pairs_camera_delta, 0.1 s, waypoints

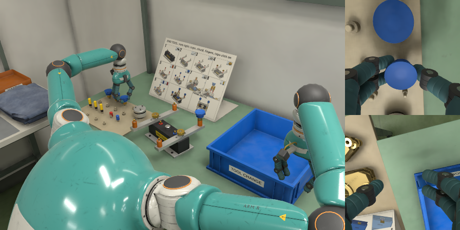R 318 167 835, 5 85 52, -61 -39 69, 51, tips 0 -34 145, 12 34 147, -12 34 147. L -232 -80 1563, 5 85 52, 78 -36 52, 22, tips 0 20 145, 12 -19 147, -12 -20 146. Camera 774, -4 -85 -52

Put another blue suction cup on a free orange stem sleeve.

R: position x=-1 y=+0 z=+0 thumb thumb_x=+0 thumb_y=+0 thumb_z=+0 index index_x=+0 index_y=+0 index_z=+0 middle middle_x=+0 middle_y=+0 middle_z=+0 | L: position x=+0 y=-7 z=-4 grip=-15 thumb thumb_x=+0 thumb_y=-13 thumb_z=-4 index index_x=+0 index_y=+10 index_z=-3 middle middle_x=+0 middle_y=+10 middle_z=-3
